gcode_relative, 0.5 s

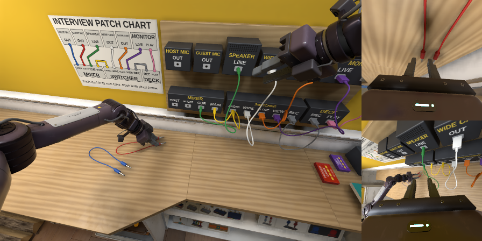R 488 -225 463, 57 42 -71, -2 -86 -52, 30. L 627 100 41, 12 -50 -86, 97 24 0, 31. Base. Head -2 44. Camera 138 -4 654, 72 -3 -70, -4 -100 0

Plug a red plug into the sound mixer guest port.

T2 G91 G1 X1.5 Y-0.4 Z-11.6 A-0.4 B-0.3 C0.5 S25.5
